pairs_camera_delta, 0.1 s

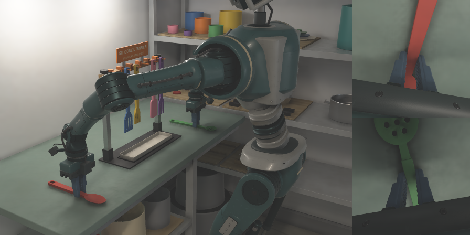R 92 31 1942, 2 94 33, -51 29 -81, 16. L -313 240 1351, -1 94 34, 52 -28 80, 16. Base. Camera 694, 0 -94 -33

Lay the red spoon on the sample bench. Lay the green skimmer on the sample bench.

R: position x=+0 y=+3 z=+1 rotation rx=+0.4 ry=+0.0 rz=+0.4 grip=+15 | L: position x=+0 y=+4 z=+1 rotation rx=+0.1 ry=+0.0 rz=+0.1 grip=+15 | base forward=+0 left=+0 turn_left=+0.0
